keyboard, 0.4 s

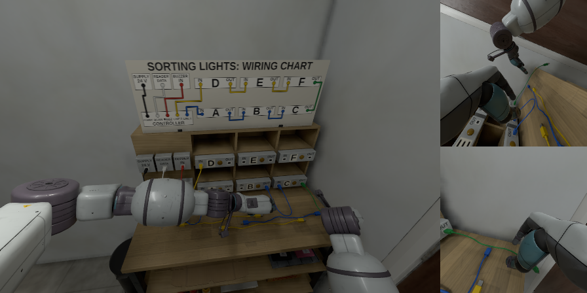R 486 610 454, 4 89 46, 99 -9 9, 20, tips 21 30 153, 22 86 155, 9 54 93. L 188 558 475, 43 72 55, -90 40 18, 11, tips 22 -36 153, 24 -80 155, 9 -55 93. Base. Head 0 29. Camera 696, 0 48 88, 100 0 0

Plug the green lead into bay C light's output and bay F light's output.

R> d11 f21 s41 k1 l3
